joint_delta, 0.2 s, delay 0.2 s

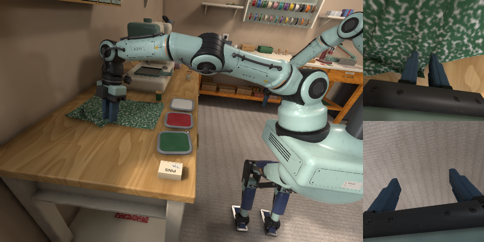R joints -38 52 -23 95 -7 35 28, 363 3 685, 0 0 -100, 0 100 0, 94. L joints -73 -56 -124 36 -53 76 79, -123 805 779, -22 10 -97, -44 -90 1, 24. Torso joints 241. Camera -610 524 1118, 84 3 -55, 10 -99 9

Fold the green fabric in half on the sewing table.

L492492498486497503496494
